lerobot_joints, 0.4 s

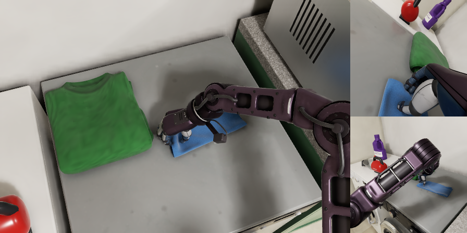R joints -28 127 -11 88 -5 33 109, 476 -417 13, 0 0 -100, 87 49 0, 22, tips 12 20 105, 18 53 106, 4 56 105, -11 55 102, -24 56 92. Torso joints 515. Camera 345 -57 781, 18 -48 -86, -91 -42 4
{"j1.pos": -27.5, "j2.pos": 126.7, "j3.pos": -10.6, "j4.pos": 87.8, "j5.pos": -4.8, "j6.pos": 33.0, "j7.pos": 108.6, "grip.pos": 27, "thumb_x.pos": 12.0, "thumb_y.pos": 19.8, "thumb_z.pos": 104.8, "index_x.pos": 17.9, "index_y.pos": 52.6, "index_z.pos": 105.7, "middle_x.pos": 3.5, "middle_y.pos": 56.4, "middle_z.pos": 105.0, "ring_x.pos": -10.7, "ring_y.pos": 55.0, "ring_z.pos": 102.4, "little_x.pos": -23.5, "little_y.pos": 55.5, "little_z.pos": 91.6, "t1.pos": 515.5}

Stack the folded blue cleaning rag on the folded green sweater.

{"j1.pos": -27.7, "j2.pos": 126.4, "j3.pos": -10.5, "j4.pos": 87.7, "j5.pos": -4.8, "j6.pos": 32.9, "j7.pos": 108.5, "grip.pos": 7, "thumb_x.pos": 12.4, "thumb_y.pos": 28.5, "thumb_z.pos": 104.9, "index_x.pos": 18.0, "index_y.pos": 42.1, "index_z.pos": 105.9, "middle_x.pos": 3.5, "middle_y.pos": 48.9, "middle_z.pos": 105.3, "ring_x.pos": -10.7, "ring_y.pos": 45.1, "ring_z.pos": 102.4, "little_x.pos": -23.6, "little_y.pos": 47.3, "little_z.pos": 91.6, "t1.pos": 515.3}
